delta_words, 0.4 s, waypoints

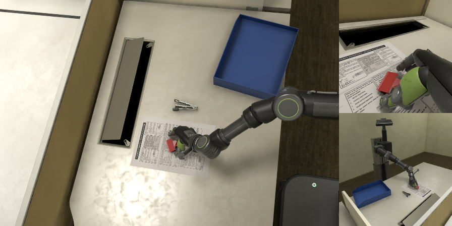R -140 1467 503, -48 86 -15, -31 0 95, 44, tips 16 9 113, 17 89 112, 6 50 69, -12 46 61, -26 44 55. Camera 1492, -10 91 39, 99 10 0

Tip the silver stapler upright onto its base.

R right 1 up 4 open 1t500500500i500500500m500500502r500501502l500499502
